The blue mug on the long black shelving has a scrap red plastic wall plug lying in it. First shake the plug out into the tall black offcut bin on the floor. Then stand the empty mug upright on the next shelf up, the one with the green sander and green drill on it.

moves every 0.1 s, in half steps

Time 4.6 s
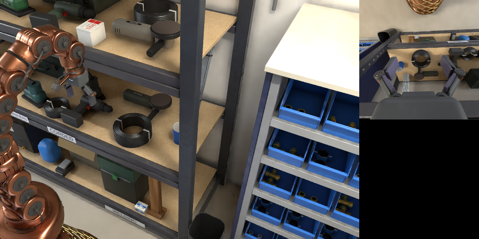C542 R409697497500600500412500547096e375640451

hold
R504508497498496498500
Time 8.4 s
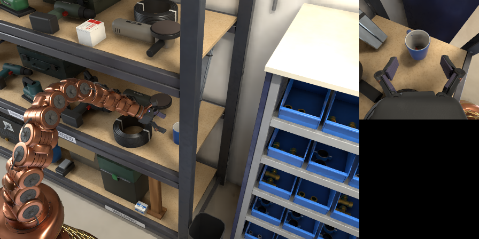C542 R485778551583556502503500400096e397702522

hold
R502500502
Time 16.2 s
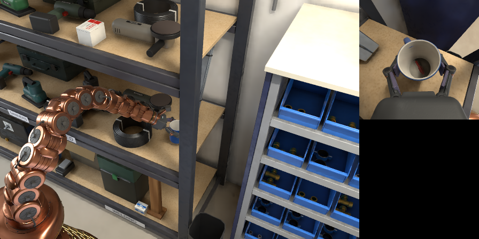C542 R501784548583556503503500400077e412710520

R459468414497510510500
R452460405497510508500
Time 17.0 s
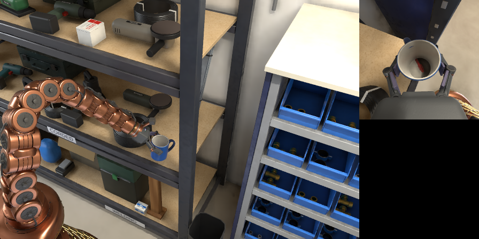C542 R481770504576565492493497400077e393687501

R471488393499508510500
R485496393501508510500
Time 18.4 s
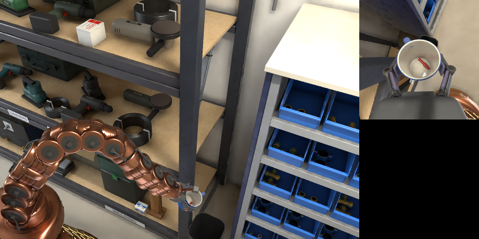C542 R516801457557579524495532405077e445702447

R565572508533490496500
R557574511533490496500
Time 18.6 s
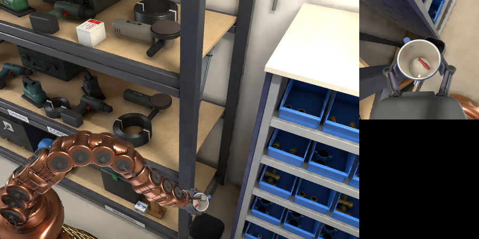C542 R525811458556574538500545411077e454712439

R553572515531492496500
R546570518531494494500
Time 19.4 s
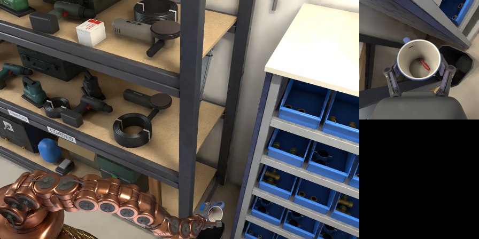C542 R543842466558547566511576436077e471761419

R521564527526500487500
R513550524522500489500e502600514
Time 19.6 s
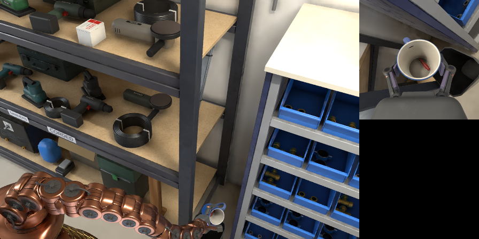C542 R546848468560539570515581443077e471774417

R506534519515500492500
R500520516509500495500
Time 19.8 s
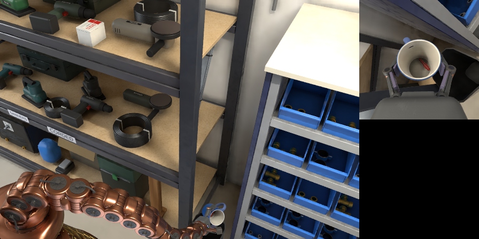C542 R546852469561534572517583446077e471781419

R501508508
hold
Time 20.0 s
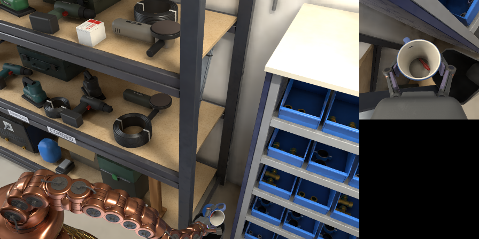C542 R546852469561533572518583447077e471784420

R499500504502500500500
R498500504504502502500
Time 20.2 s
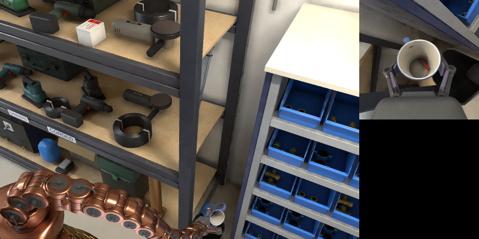C542 R546852470561533572517583447077e471784420

R495502507521510523500
R493506511540518548500
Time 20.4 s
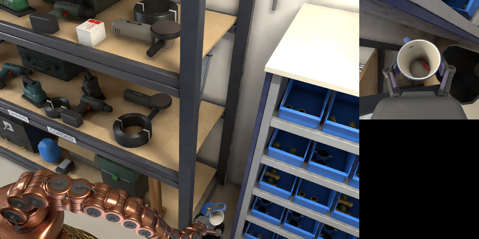C542 R546853471561533572504589456077e471784420

R490510513551524561500
R488510515556526568500
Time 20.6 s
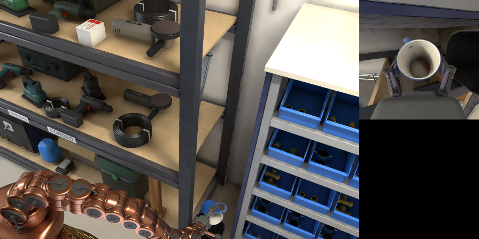C542 R545854472560533573479594475077e471785420

R488510517558528570500
R488510515557528572500
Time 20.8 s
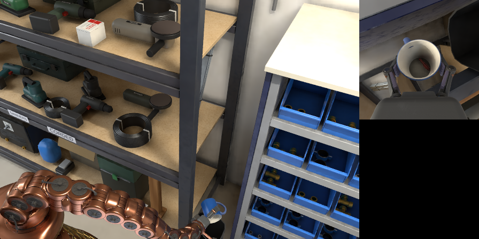C542 R544855474559533574459591493077e471787421

R488508515557528572500
R490508513558528570500
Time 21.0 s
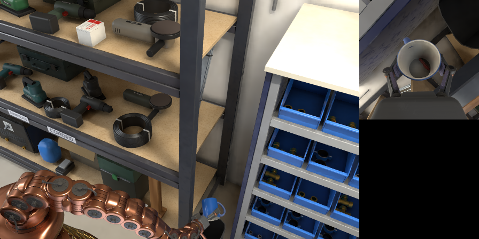C542 R543856475558532574437576517077e470788422

R490508513552524565500
R491504511543520556500
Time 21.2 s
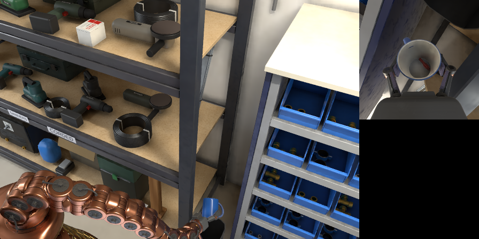C542 R541858477557532575421547540077e470789422

R493484507526512534500
R498468504511504511500
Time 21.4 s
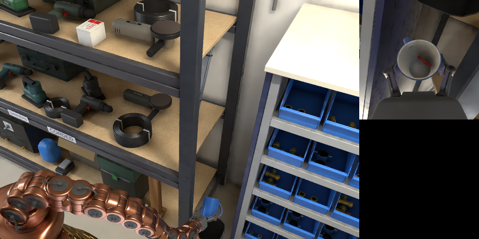C542 R540855478557532576419536547077e470788423

R502486500
R500518500
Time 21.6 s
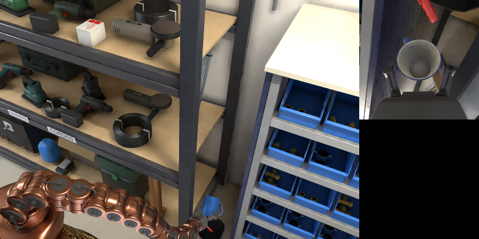C542 R541855478557532576419535546077e470786423

R500508498
R500476498
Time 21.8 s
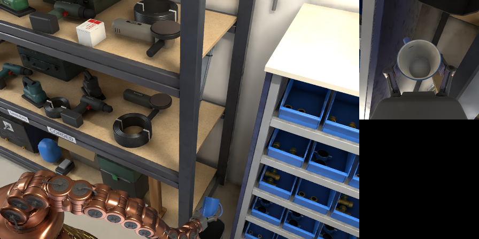C542 R541856477557531576419535546077e470788422

R500486500
R500520502
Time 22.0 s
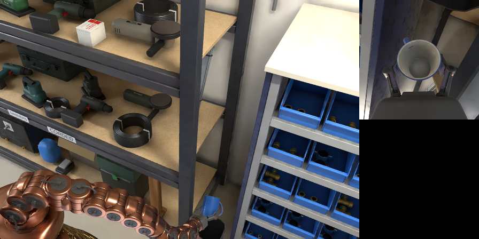C542 R541855478557532576419535546077e470785423

R500528500500500500500
hold
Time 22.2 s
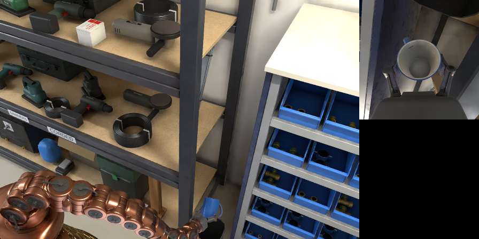C542 R541858478557532576419535546077e470789423

hold
hold
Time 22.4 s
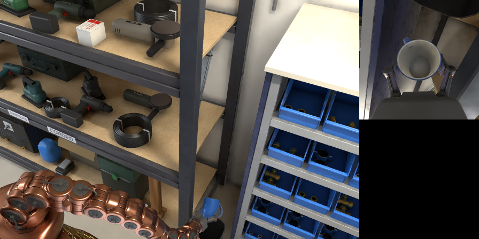C542 R541858478557532576419535546077e470789423

R503480494497494496500
R505460489489488493500
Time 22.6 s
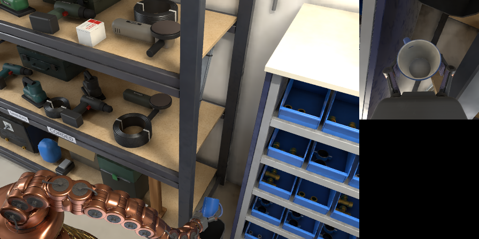C542 R541855477555533577418538543077e470788422

R508438483483482488500
R506424483480478485500
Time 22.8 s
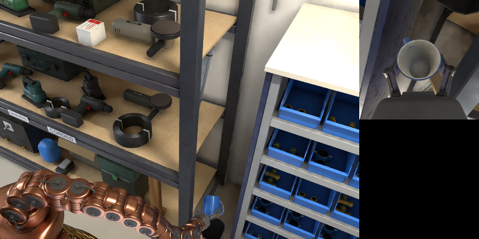C542 R542848475552536578417545534077e472781420

R507416479478476483500
R507412481476474483500
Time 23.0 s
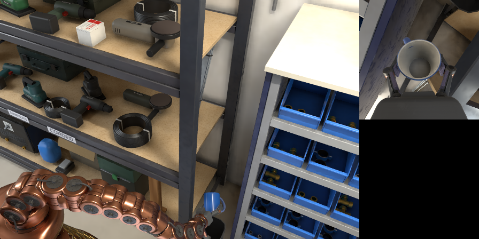C542 R542839473547540579418552523077e473772418

R505412478476474483500
R505406478476474483500
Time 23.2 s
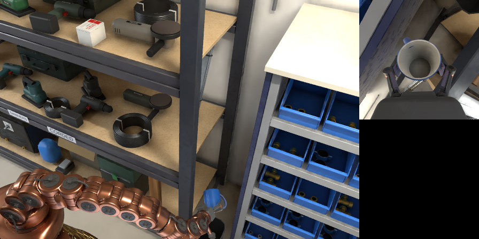C542 R543830470542544579420559510077e474762416

R501406478476476483500
R501402478474476483500
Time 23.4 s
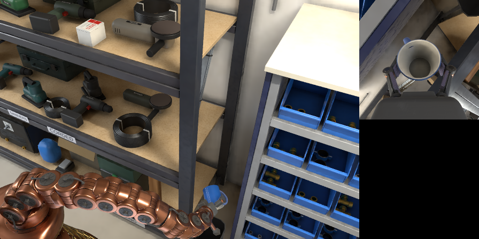C542 R543822469539548579422563500077e473752415

R497402477474476483500
R495400479474478483500
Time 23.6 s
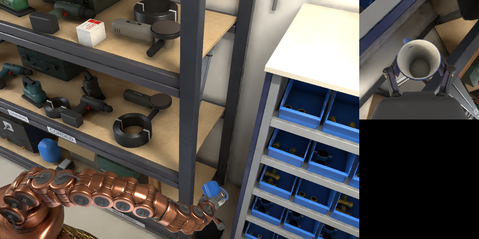C542 R542809466535555576429568484077e473741415

R491398477474480483500
R491394479474480483500
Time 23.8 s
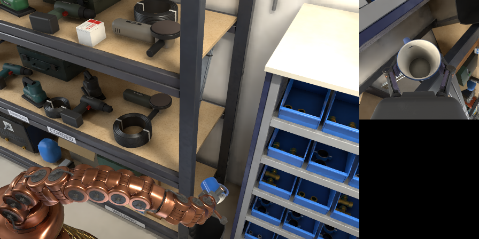C542 R541798463533560573435570472077e470730415

R488392480474480483500
R484390482474480481500
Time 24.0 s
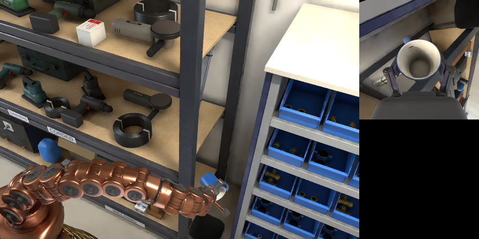C542 R540787461532565569442571460077e467720416

R480390485474480481500
R477390487474482481500
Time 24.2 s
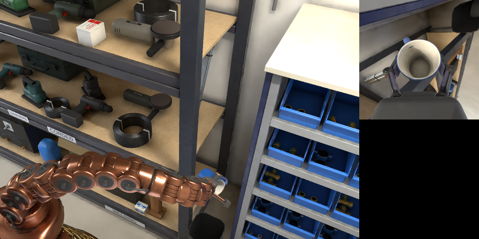C542 R537775459533569564450571449077e463709417

R473392489474482481500
R469392490474482481500
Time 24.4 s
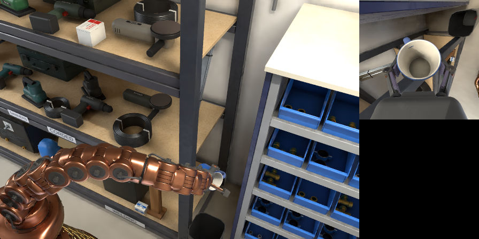C542 R534764458534573560459569440077e458699420

R467394492476484481500
R465396493476484481500
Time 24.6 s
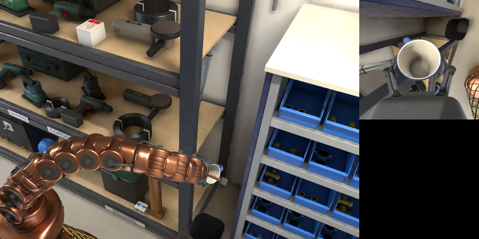C542 R530752457537575555468566432077e452689423

R460394495476484481500
R458396497476482481500
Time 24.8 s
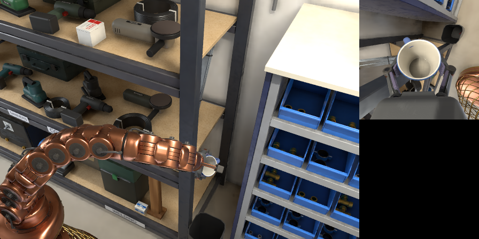C542 R526741457539577550477561424077e445680426

R454396498478482481500
R454398500478482479500
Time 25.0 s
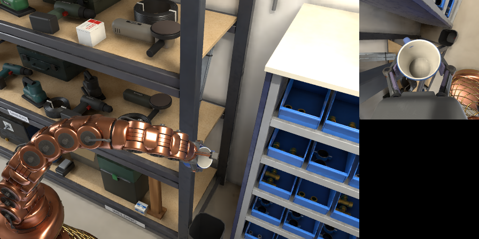C542 R522733456541578547484557419077e437672429

R451398504480482479500
R451398506481482477500
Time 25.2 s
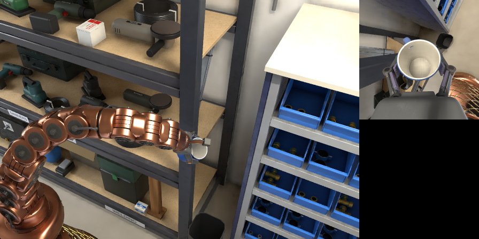C542 R515720457545578543496550414077e429665432

R451400506483480478500
R448400510483480478500
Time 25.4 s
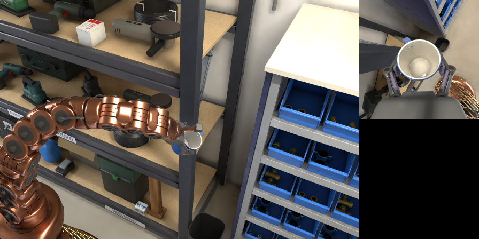C542 R510709458549577542507544411077e421659435

R446404511485478478500
R441404517485478478500
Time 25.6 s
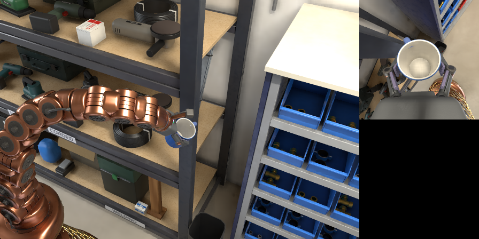C542 R503699459552575541518538409077e413654437

R443406521487476478500
R442406527489476476500
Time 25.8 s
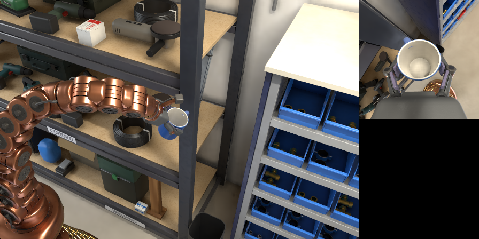C542 R497689461555572542528531409077e405650439

R442410531489474476500
R439410539491472477500
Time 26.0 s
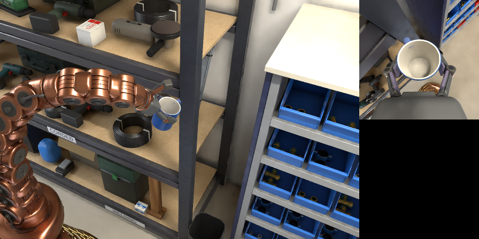C542 R490679465557569544539524411077e398646440

R440414543493472479500
R442418547493472479500
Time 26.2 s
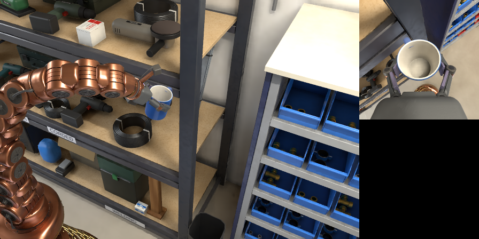C542 R484671470558566548550518415077e391643441

R440420557495472479500
R442424563496470481500
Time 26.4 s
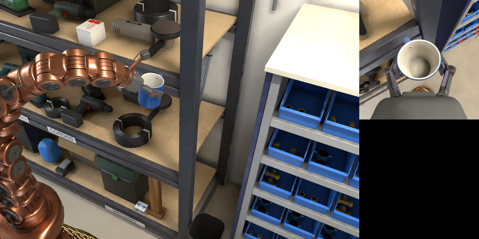C542 R477662476557563552559512420077e386641442

R445432570498470484500
R448438578500470486500
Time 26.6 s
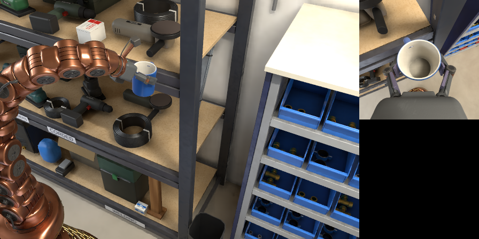C542 R471655484555560558568508427077e383639443

R449446586500470488500
R452454591501470492500
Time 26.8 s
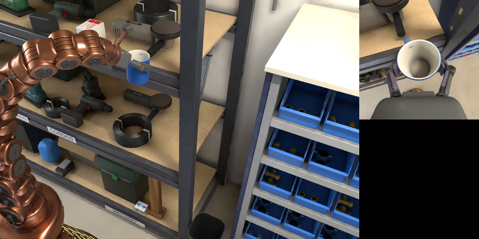C542 R466650493551559563576504435077e381638445

R455462597503470494500
R457468601503470494500
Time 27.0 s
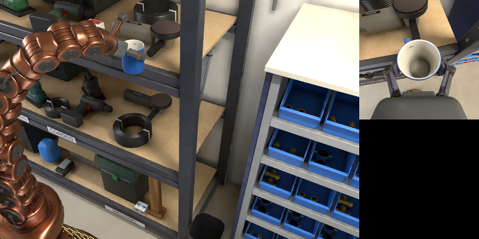C542 R462647501546559567581503441077e383638447

R459476604502472496500
R459482604502472496500
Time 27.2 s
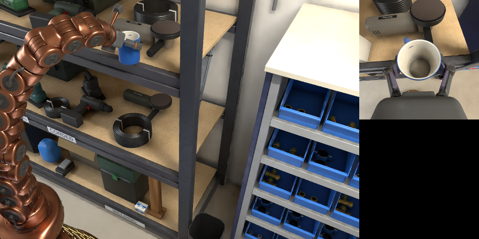C542 R456644515538558572588502452077e385638450

R462494606502472498500
R460498606502472498500
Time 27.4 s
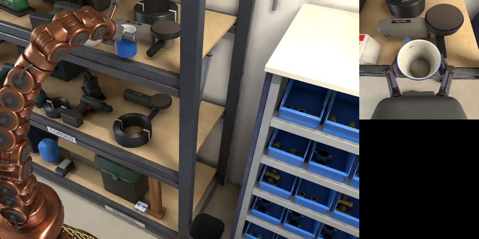C542 R452644526531558575592501461077e389640453

R463500598504476497500
R468504589504478497500
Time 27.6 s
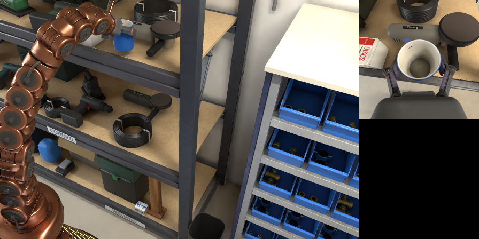C542 R449644536526557578595500469077e393641457

R474506575504480499500
R480506560504484499500
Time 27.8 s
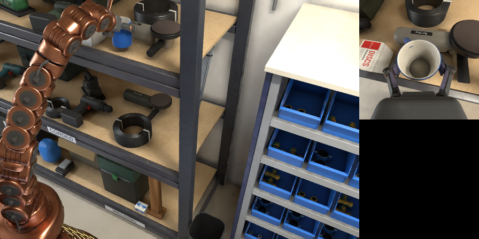C542 R446645544521556580597500475077e397643461

R489514535
R498524514
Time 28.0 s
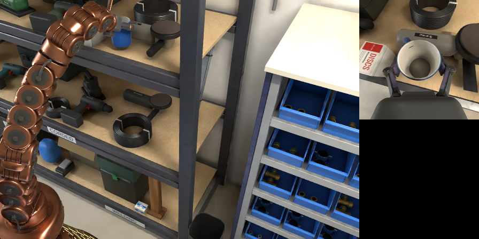C542 R445647547519555581597500477077e397644463

R498524500
R498522500
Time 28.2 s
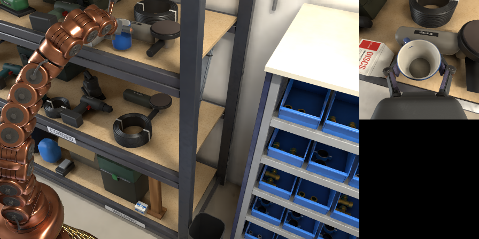C542 R445650547519555581597500477077e393644464

R498516500
R502512498
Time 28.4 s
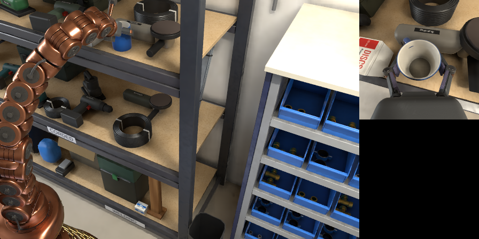C542 R445651547519555581597500477077e391644465

hold
R502504500500500500500
hold
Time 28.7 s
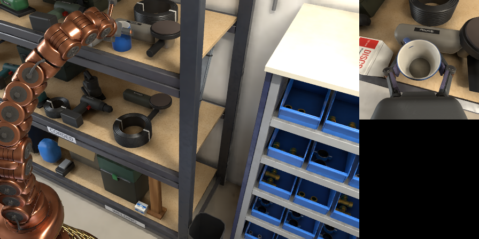C542 R445651547519555581597500477077e390644465

hold
R502504500500500500519
hold
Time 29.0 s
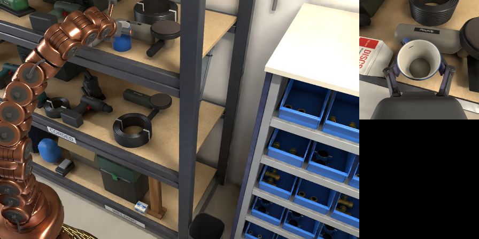C542 R445651547519555581597500477077e390644465

hold
hold
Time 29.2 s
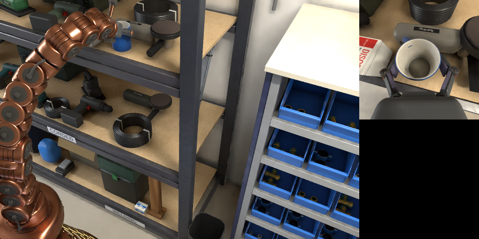C542 R445652547519555581597500477084e390644465

hold
hold
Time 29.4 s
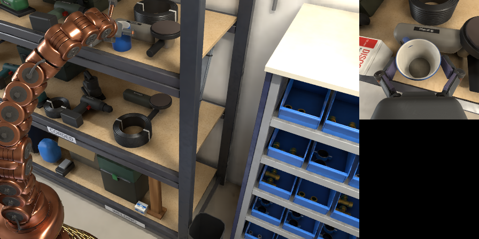C542 R445652547519555581597500477096e390644465

R500498498
R496490487
